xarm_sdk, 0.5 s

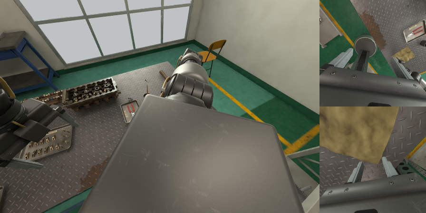R 146 -446 74, 1 0 -100, -100 4 -1, 54. L 380 -76 533, 0 0 -100, 0 -100 0, 110. Camera 74 -71 831, 20 -58 -79, -95 -32 0
right.set_servo_cartesian([145.7, -446.1, 74.1, -179.6, 0.1, -92.1])
right.set_gripper_position(418)
left.set_servo_cartesian([379.5, -76.0, 532.8, -180.0, 0.0, 0.0])
left.set_gripper_position(850)

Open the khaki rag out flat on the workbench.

right.set_servo_cartesian([128.6, -473.4, 90.3, -180.1, 0.0, -93.9])
right.set_gripper_position(347)
left.set_servo_cartesian([379.5, -75.8, 532.9, -180.0, 0.0, 0.0])
